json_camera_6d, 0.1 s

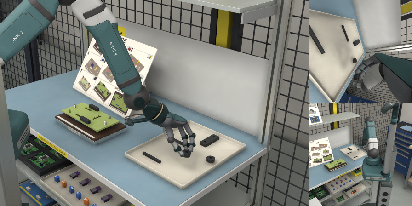R 93 143 1264, 37 93 5, 67 -31 67, 18, tips 14 28 124, 24 60 125, 6 61 125. Base. Camera 1608, 1 -91 -42
{"arm": {"position": [0.093, 0.143, 1.264], "rotation": [-0.641, 0.215, 0.737, 0.671, -0.310, 0.674], "gripper": 0.018, "thumb": [0.014, 0.028, 0.124], "index": [0.024, 0.060, 0.125], "middle": [0.006, 0.061, 0.125]}, "base": [0.000, 0.000, 0.000]}

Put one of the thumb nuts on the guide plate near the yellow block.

{"arm": {"position": [0.051, 0.123, 1.297], "rotation": [-0.689, 0.239, 0.684, 0.604, -0.334, 0.724], "gripper": 0.003, "thumb": [0.015, 0.036, 0.122], "index": [0.023, 0.055, 0.124], "middle": [0.006, 0.059, 0.124]}, "base": [0.000, 0.000, 0.000]}
